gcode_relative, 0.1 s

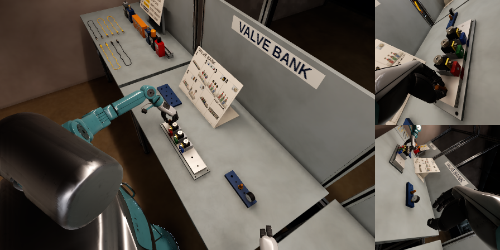R 480 -260 172, 50 19 -85, 45 78 44, 30, tips 15 24 125, 24 69 125, 6 69 125. L 457 456 57, 0 0 -100, -77 64 0, 8, tips 16 -34 124, 24 -55 125, 5 -58 125. Base. Camera 182 -229 977, 30 53 -79, 87 -49 0

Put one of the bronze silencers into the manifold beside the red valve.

T1 G91 G1 X0.0 Y0.0 Z0.0 A0.0 B0.0 C0.0 S30.0
T2 G91 G1 X0.1 Y-0.1 Z2.5 A0.0 B0.0 C0.4 S0.0
T2 M100 (thumb) 0.5 7.0 2.0
T2 M100 (index) 0.6 -3.2 1.0
T2 M100 (middle) 0.0 -4.0 1.5
